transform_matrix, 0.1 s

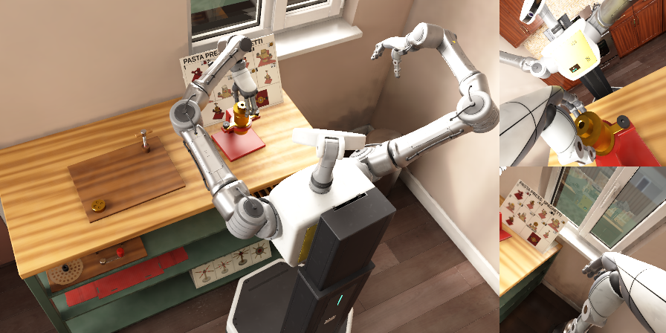R 385 -545 347, 0 0 -100, 100 0 0, 104, tips 9 -10 133, 25 112 135, 7 113 135, -11 113 131. L 557 -30 212, 0 0 -100, 99 12 0, 64, tips 12 -11 134, 27 -91 135, 8 -91 136, -11 -47 60. Base. Camera -576 711 1554, 51 -36 -78, -51 -86 6
right matrix: 0.000 1.000 -0.002 0.385 1.000 0.000 0.002 -0.545 0.002 -0.002 -1.000 0.347; gripper: 0.104; thumb: 0.009 -0.010 0.133; index: 0.025 0.112 0.135; middle: 0.007 0.113 0.135; ring: -0.011 0.113 0.131
left matrix: -0.125 0.992 -0.001 0.557 0.992 0.125 -0.003 -0.030 -0.002 -0.001 -1.000 0.212; gripper: 0.064; thumb: 0.012 -0.011 0.134; index: 0.027 -0.091 0.135; middle: 0.008 -0.091 0.136; ring: -0.011 -0.047 0.060
base: 0.000 0.000 0.000

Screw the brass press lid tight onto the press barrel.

left matrix: -0.172 0.985 -0.002 0.556 0.985 0.172 -0.001 -0.031 -0.001 -0.002 -1.000 0.212; gripper: 0.066; thumb: 0.012 -0.009 0.134; index: 0.025 -0.092 0.135; middle: 0.008 -0.093 0.136; ring: -0.011 -0.046 0.061
